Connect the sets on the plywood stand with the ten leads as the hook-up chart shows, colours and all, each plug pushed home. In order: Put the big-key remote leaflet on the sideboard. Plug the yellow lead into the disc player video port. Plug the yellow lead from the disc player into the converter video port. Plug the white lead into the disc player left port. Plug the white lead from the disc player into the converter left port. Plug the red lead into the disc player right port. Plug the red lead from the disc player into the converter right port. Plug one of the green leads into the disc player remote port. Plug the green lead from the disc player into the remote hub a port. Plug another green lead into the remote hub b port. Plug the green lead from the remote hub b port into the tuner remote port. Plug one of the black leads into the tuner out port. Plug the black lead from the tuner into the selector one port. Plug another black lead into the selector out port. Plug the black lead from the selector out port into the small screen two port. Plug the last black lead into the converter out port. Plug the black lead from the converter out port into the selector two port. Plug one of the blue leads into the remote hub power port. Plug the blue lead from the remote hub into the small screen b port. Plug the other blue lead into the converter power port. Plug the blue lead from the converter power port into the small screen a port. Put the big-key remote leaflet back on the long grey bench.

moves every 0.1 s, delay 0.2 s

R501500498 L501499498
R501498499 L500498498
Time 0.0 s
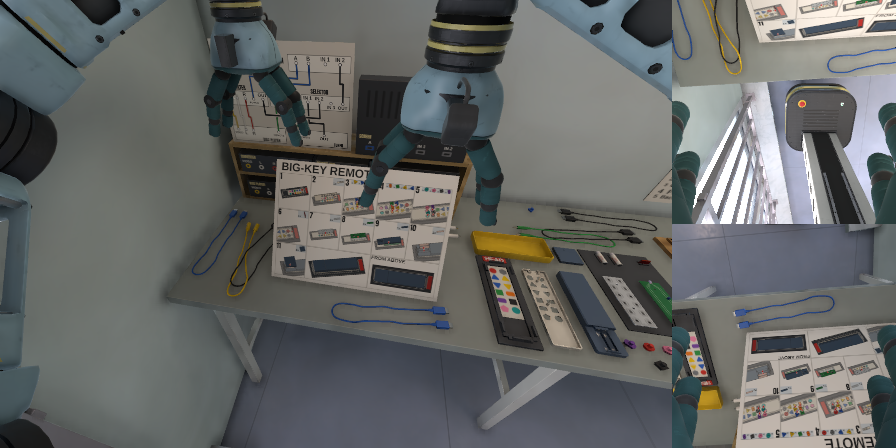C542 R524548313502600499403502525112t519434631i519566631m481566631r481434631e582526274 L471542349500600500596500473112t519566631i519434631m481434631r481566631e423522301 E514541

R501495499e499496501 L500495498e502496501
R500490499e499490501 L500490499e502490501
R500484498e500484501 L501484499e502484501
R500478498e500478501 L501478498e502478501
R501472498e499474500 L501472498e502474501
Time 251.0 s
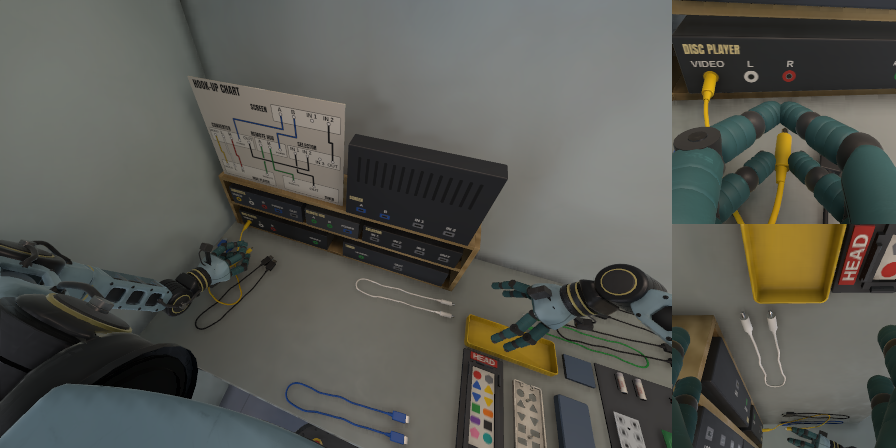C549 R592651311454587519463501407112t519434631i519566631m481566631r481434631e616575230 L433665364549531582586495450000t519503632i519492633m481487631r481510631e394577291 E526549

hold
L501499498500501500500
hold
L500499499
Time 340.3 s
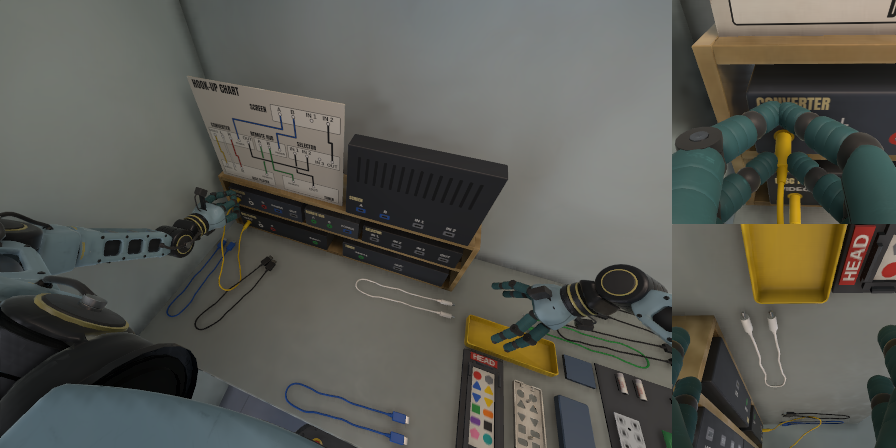C549 R592651310454587519463501407112t519434631i519566631m481566631r481434631e616575230 L424642393531528591594506467000t519502631i519493633m481489631r481509631e393569293 E526549

hold
hold
Lr500463473
hold
hold
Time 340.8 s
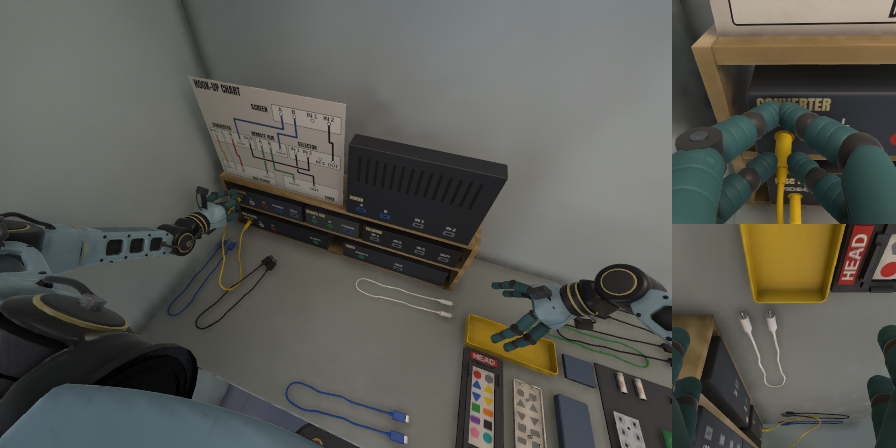C549 R592651311454587519463501407112t519434631i519566631m481566631r481434631e616575231 L424642394531528591594506467000t519502631i519493633m481489631r481509631e393570294 E526549

hold
hold
hold
L501499502
L501499503
hold
hold
hold
L502498504
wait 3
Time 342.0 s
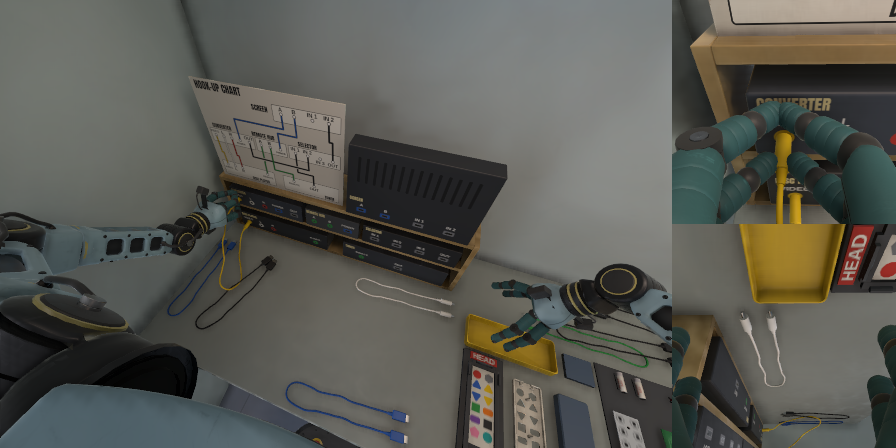C549 R592651311454587519463501407112t519434631i519566631m481566631r481434631e616576231 L424642395530529591594506467000t519502631i519493633m481489631r481509631e394570295 E526549

L501499503
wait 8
L500500500
L500499499
L500499498
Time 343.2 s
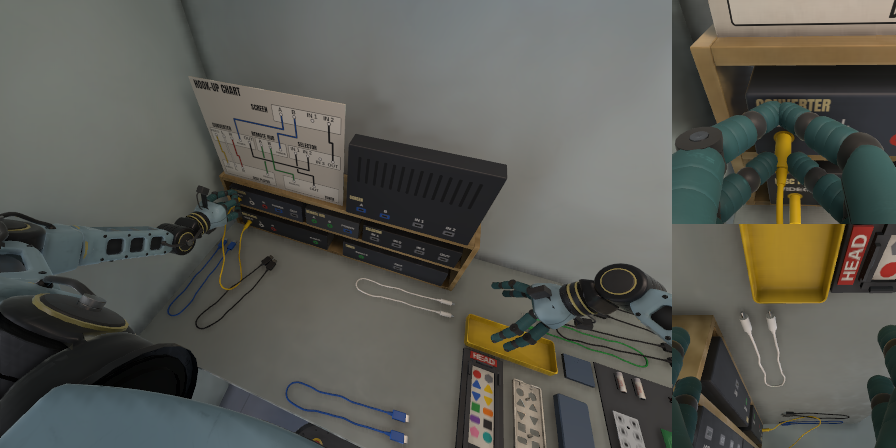C549 R592651311454587519463501407112t519434631i519566631m481566631r481434631e616576231 L424642395530529591594506467000t519502631i519493633m481489631r481509631e394570295 E526549

L499499497
hold
hold
hold
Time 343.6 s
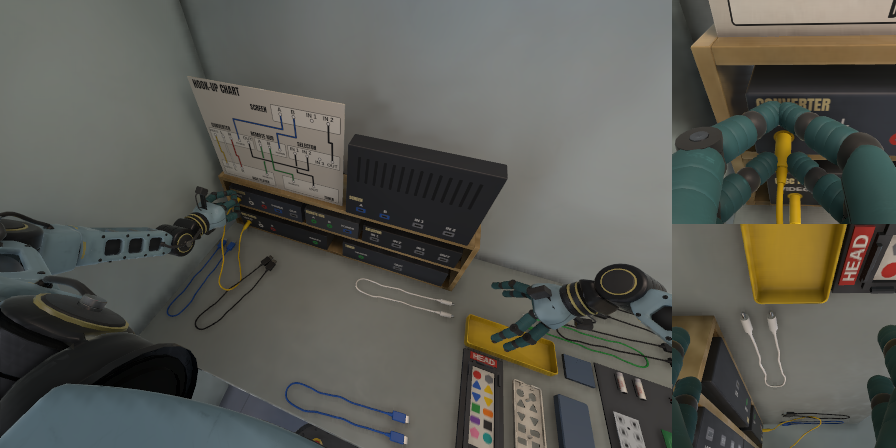C549 R592651311454587519463501407112t519434631i519566631m481566631r481434631e616575231 L424642394530528591594506467000t519502631i519493633m481489631r481509631e393570294 E526549

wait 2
Lt500474482i500540468
Lt500483488i500531478m500528483r500472482
Lt500501497i500509493m500510495r500492495
Lt500514500i500491498m500495500r500507500
Lt500514500i500488499m500493500r500509500
Lt500511501m500493500r500508500
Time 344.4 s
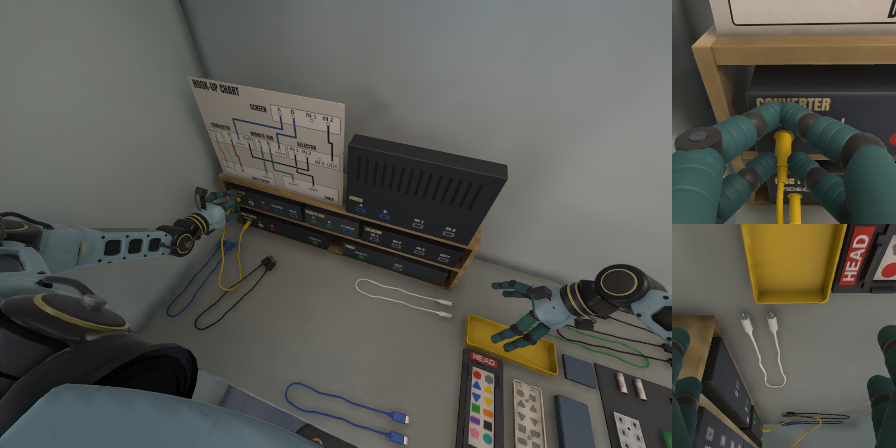C549 R592651310454587519463501407112t519434631i519566631m481566631r481434631e616575230 L424642394530528591594506467000t519504631i519494632m481488631r481510631e393569293 E526549

Lr500505500
Lm500499500r500501500
hold
hold
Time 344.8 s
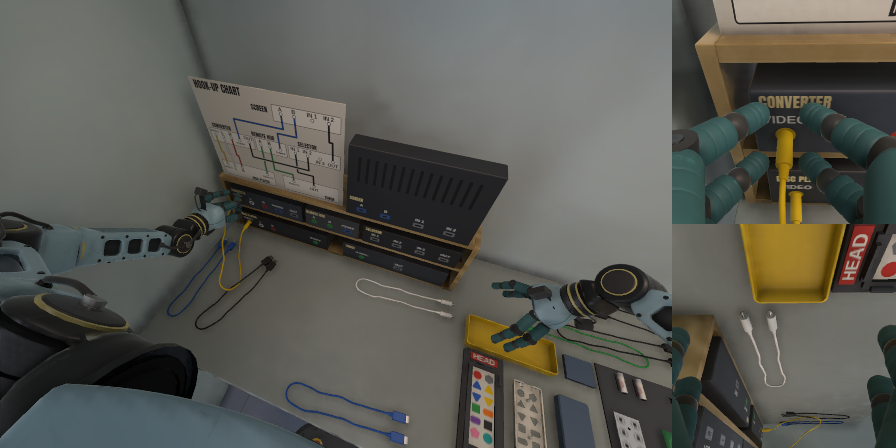C549 R592651311454587519463501407112t519434631i519566631m481566631r481434631e616575230 L424642393530528591594506467019t519517631i519483631m481482631r481519631e393569294 E526549

hold
L498491493500500499500
L495483487499501499500
L492473479497503498500
L493467472497505498500
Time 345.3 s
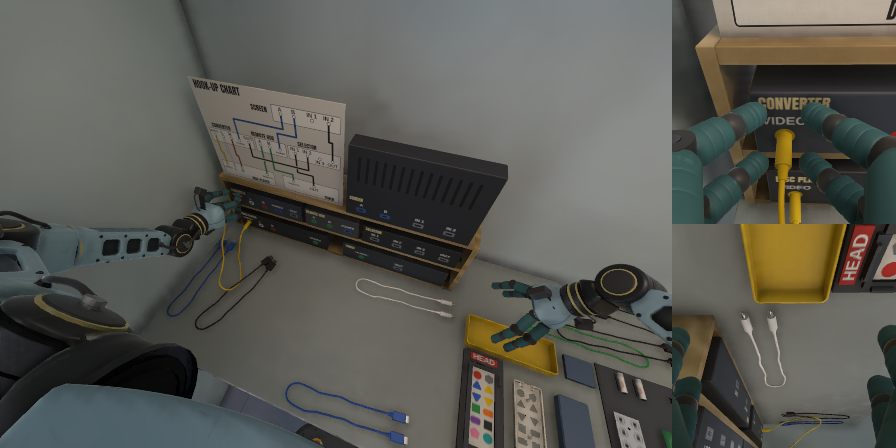C549 R592651310454587519463501407112t519434631i519566631m481566631r481434631e616575230 L423640392531528591594505467020t519518631i519482631m481482631r481518631e392567293 E526549

L502464465497507499500
L513466459498509499500
L527471456499510499500
L536477456500511499500
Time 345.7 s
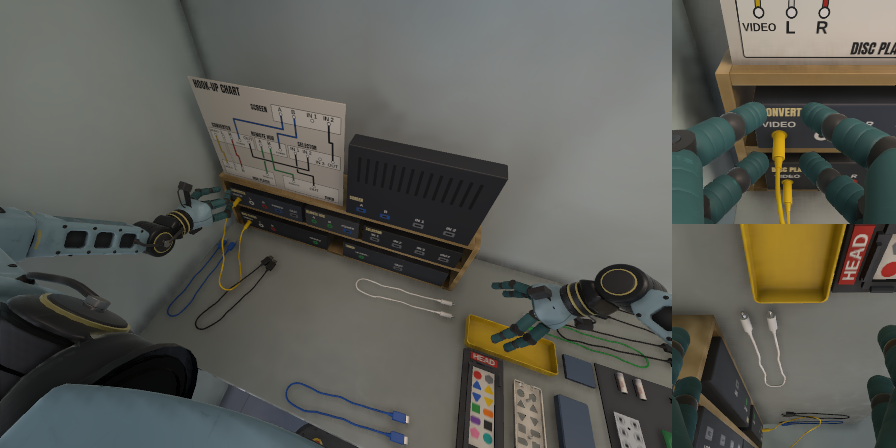C549 R592651311454587519463501407112t519434631i519566631m481566631r481434631e616575230 L422631384535530588592503462020t519518631i519482631m481482631r481518631e389556290 E526549

L542484460500513500500
L545489465501515500500
L546493469501516500500
L546495471500516499500
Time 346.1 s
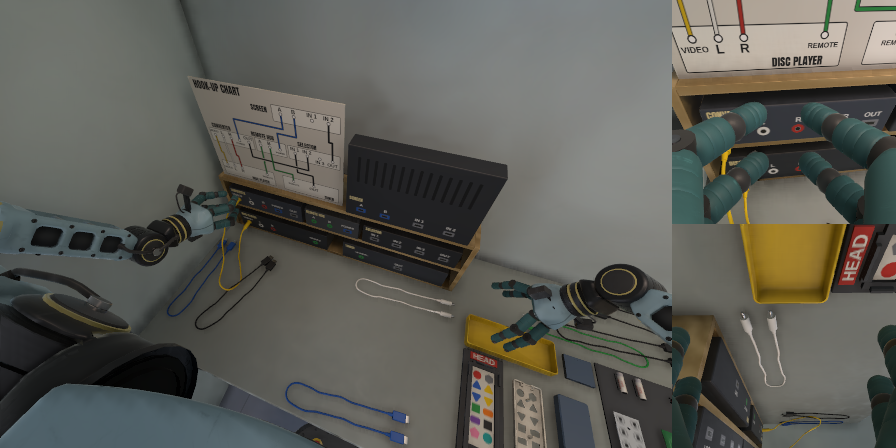C549 R592651311454587519463501407112t519434631i519566631m481566631r481434631e616575231 L435624370547531583586503450020t519518631i519482631m481482631r481518631e388543287 E526549

L546496472500516500500
L548496472500517500500
L550496473500517500500
L552495474500517499500
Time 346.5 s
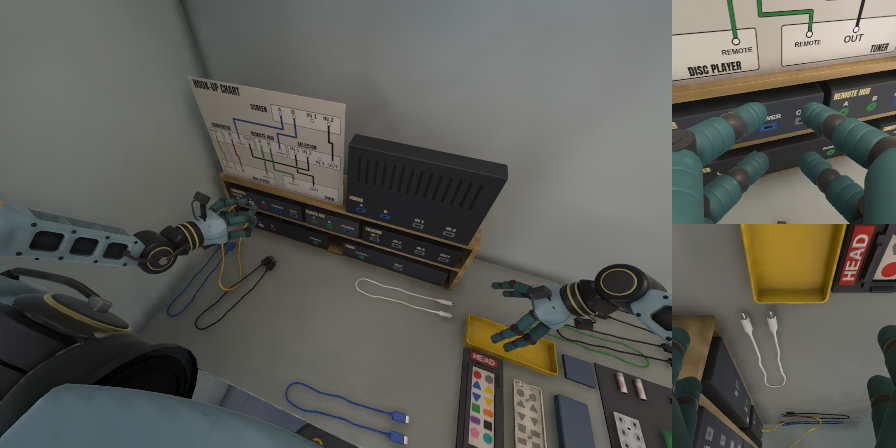C549 R592651311454587519463501407112t519434631i519566631m481566631r481434631e616575230 L450623361560531574577503436020t519518631i519482631m481482631r481518631e388542287 E526549

L555494474500517500500
L555495474500516500500
L549495476500514500500
L540497480500512500500
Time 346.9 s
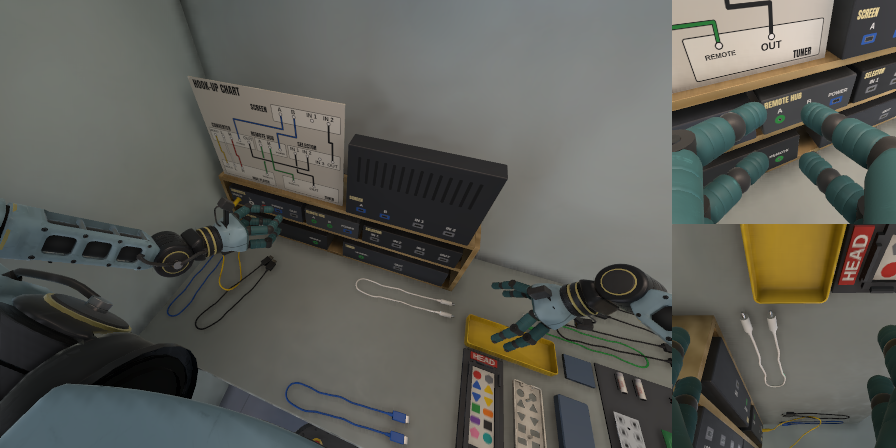C549 R592651311454587519463501407112t519434631i519566631m481566631r481434631e616575230 L465622354571531563566503425020t519518631i519482631m481482631r481518631e388544288 E526549

L526497486
hold
hold
hold
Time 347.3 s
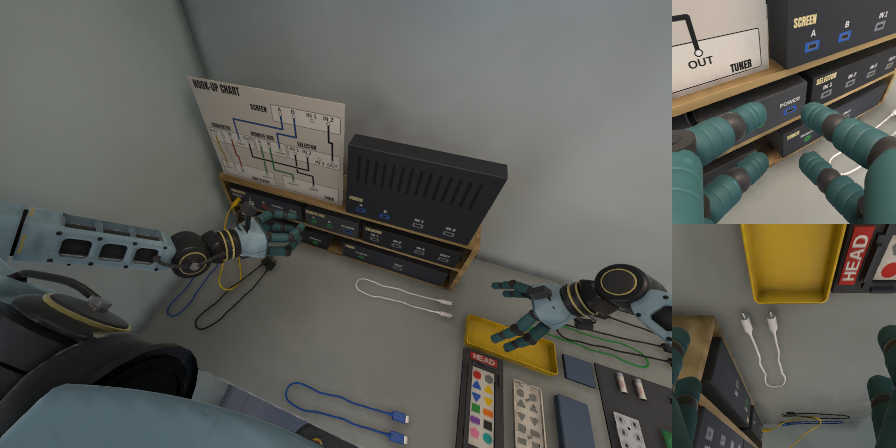C549 R592651311454587519463501407112t519434631i519566631m481566631r481434631e616575230 L476621348578531555557503418020t519518631i519482631m481482631r481518631e388548289 E526549

hold
L500500499
hold
R500499499 L500502499
Re501503500 L500505499e500508500
Re502506499 L500509499e500512500
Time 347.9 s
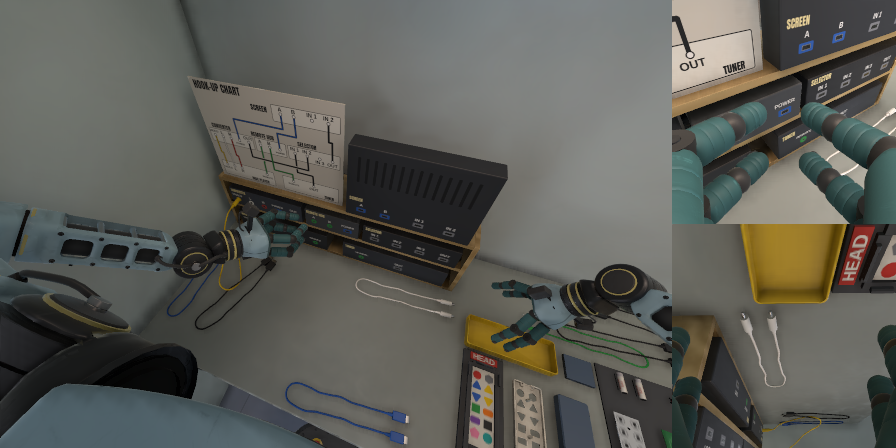C549 R592651311454587519463501407112t519434631i519566631m481566631r481434631e616575230 L477621347578531554556503417020t519518631i519482631m481482631r481518631e388549289 E526549

Re503509498 L500513499e500517500
R500498499e504511497 L500517499e500520500
Re504513497 L500521499e500523500
Re504515496 L500524498e500526501
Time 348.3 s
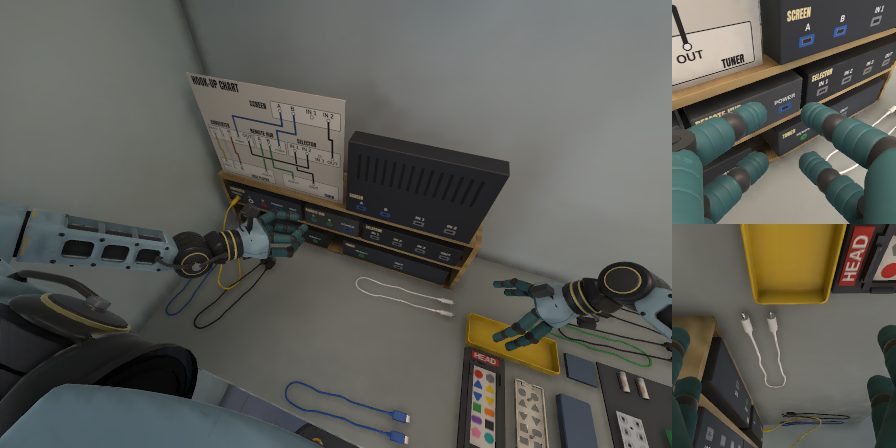C549 R592648311454587519463501407112t519434631i519566631m481566631r481434631e616574230 L477621347578531554556503417020t519518631i519482631m481482631r481518631e388549289 E526549

Re504515497 L500525498e500527501
Re504516497 L500526499e500528501
Re504517497 L500526499e500528500
Re503517498 L500524499e500527500
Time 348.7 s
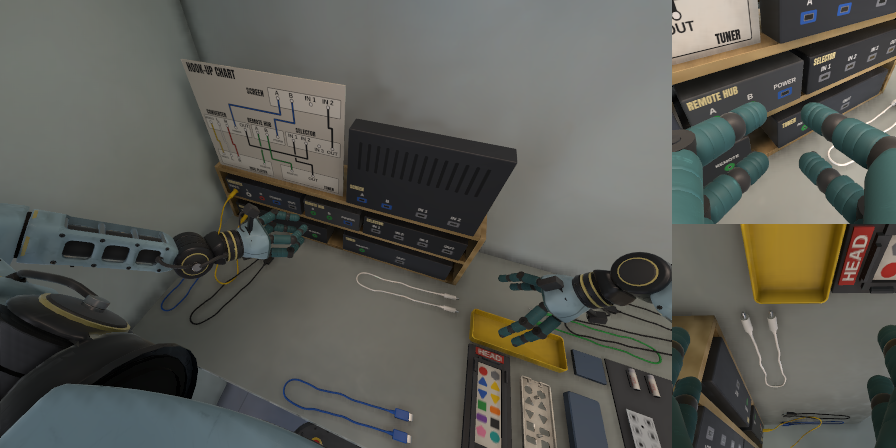C549 R592641311454587519463501407112t519434631i519566631m481566631r481434631e618572228 L477622347578531554556503417020t519518631i519482631m481482631r481518631e388550289 E526549

R499500499e503516498 L500522499e500524500
Re502514499 L499518499e500520500
Re501511500 L499515499e500516501
R500500499e501508500 L500510499e500512501
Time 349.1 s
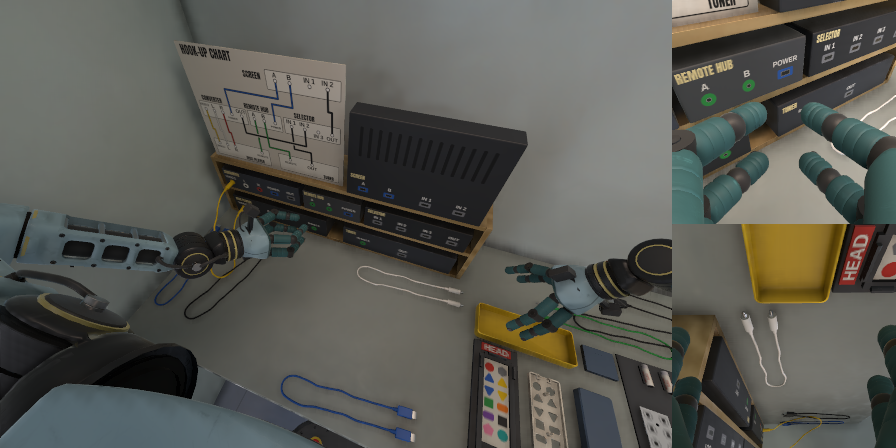C549 R592633311454587519463501407112t519434631i519566631m481566631r481434631e619568227 L477621347578531554556503417020t519518631i519482631m481482631r481518631e388550289 E526549

hold
hold
hold
hold
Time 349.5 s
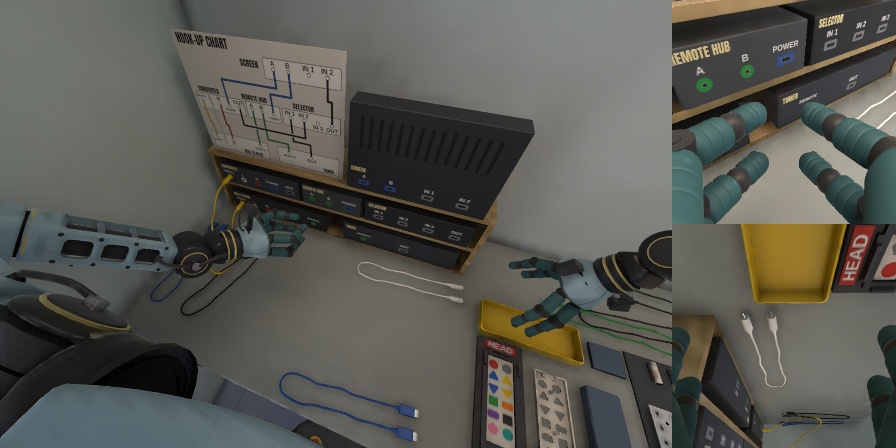C549 R592628311454587519463501407112t519434631i519566631m481566631r481434631e620566227 L477621348578531554556503417020t519518631i519482631m481482631r481518631e388549289 E526549

L501500498
L507501497500503499500
L515502495500506499500
L526503491501510500500
L536504487501513500500
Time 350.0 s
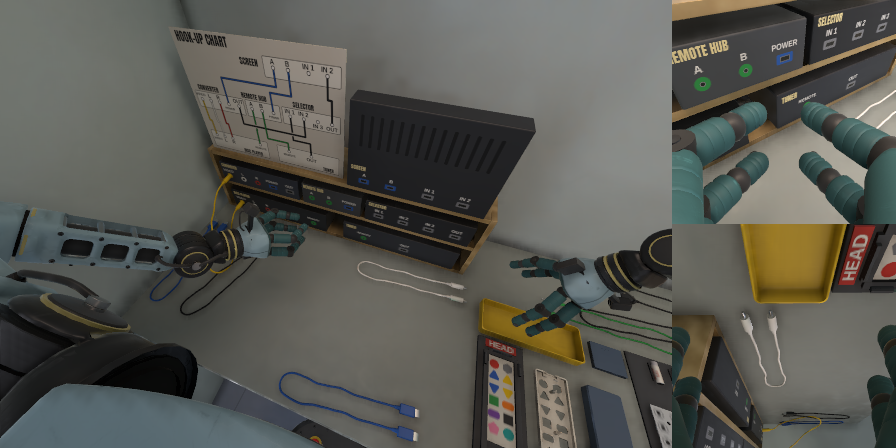C549 R592628311454587519463501407112t519434631i519566631m481566631r481434631e620566227 L479621347579531553555502416020t519518631i519482631m481482631r481518631e388550290 E526549

L543505486500516500500
L546507487500517500500
L547509489500517501500
L549511489500516501500
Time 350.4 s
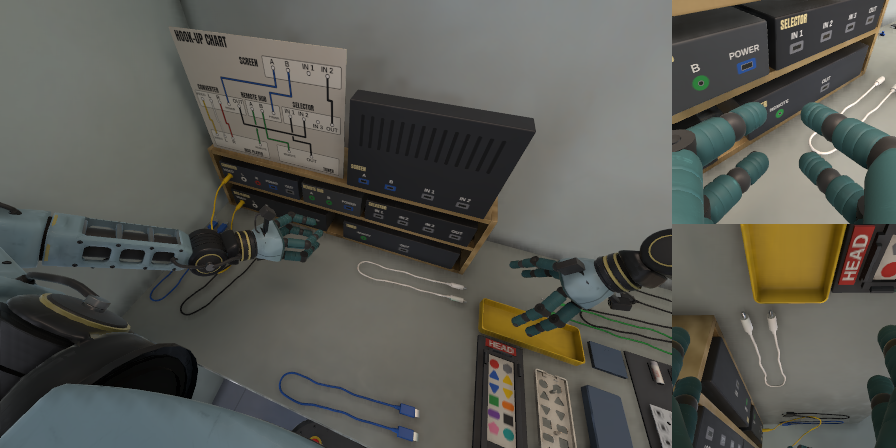C549 R592628311454587519463501407112t519434631i519566631m481566631r481434631e620566227 L488622344585530543544503410020t519518631i519482631m481482631r481518631e389557291 E526549

L548511489500516501500e527525527
L548511488500517500500e531515533
L547510487501518500500e536507537
L546511487501518501500e540503538
